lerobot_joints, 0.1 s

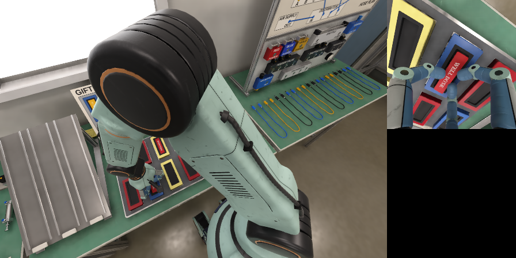R joints -41 29 124 -18 26 -30, 276 250 852, -1 -7 -100, 3 100 -7, 23, tips 0 -20 133, 16 10 131, -16 10 131. Torso joints 278. Base. Head -28 56. Camera 35 176 1516, 49 -26 -83, -47 -88 0
{"j1.pos": -41.5, "j2.pos": 28.7, "j3.pos": 124.1, "j4.pos": -18.4, "j5.pos": 25.7, "j6.pos": -30.0, "grip.pos": 16, "thumb_x.pos": 0.0, "thumb_y.pos": -20.2, "thumb_z.pos": 132.6, "index_x.pos": 15.7, "index_y.pos": 10.3, "index_z.pos": 130.8, "middle_x.pos": -15.8, "middle_y.pos": 10.4, "middle_z.pos": 130.8, "t1.pos": 277.7, "forward.pos": 0.0, "left.pos": 0.0, "turn_left.pos": 0.0, "pan.pos": -28.1, "tilt.pos": 56.0}

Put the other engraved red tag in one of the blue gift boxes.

{"j1.pos": -41.3, "j2.pos": 29.4, "j3.pos": 123.9, "j4.pos": -18.8, "j5.pos": 25.2, "j6.pos": -29.8, "grip.pos": 6, "thumb_x.pos": 0.0, "thumb_y.pos": -16.7, "thumb_z.pos": 130.6, "index_x.pos": 14.7, "index_y.pos": 8.5, "index_z.pos": 130.0, "middle_x.pos": -14.8, "middle_y.pos": 8.7, "middle_z.pos": 130.0, "t1.pos": 277.7, "forward.pos": 0.0, "left.pos": 0.0, "turn_left.pos": 0.0, "pan.pos": -28.0, "tilt.pos": 56.0}
